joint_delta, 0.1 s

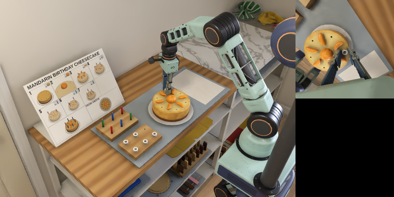R joints -10 33 -25 96 17 54 -85, 540 -74 100, 0 0 -100, 89 -45 0, 26. Torso joints 380. Base. Camera -165 855 1016, 51 -57 -65, -74 -67 1

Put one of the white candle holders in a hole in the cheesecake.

R493479495493488524512500 B500500500
